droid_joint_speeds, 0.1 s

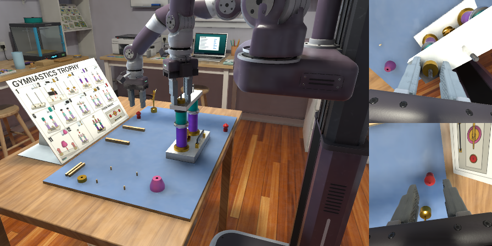R joints 0 92 -10 52 0 46 91, 602 -187 76, 0 0 -100, 100 -1 0, 42. L joints -29 19 36 115 0 10 164, 311 53 208, 0 0 -100, -70 -72 0, 35. Torso joints 806. Base. Camera 41 790 471, 30 -86 -40, -94 -33 0

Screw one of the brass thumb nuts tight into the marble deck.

[0.00, 0.00, 0.00, -0.01, 0.00, 0.00, 0.00, 0.55, 0.00, 0.01, 0.01, 0.00, 0.01, -0.01, 0.00, 1.00, 0.000, 0.000, 0.000, 0.00]
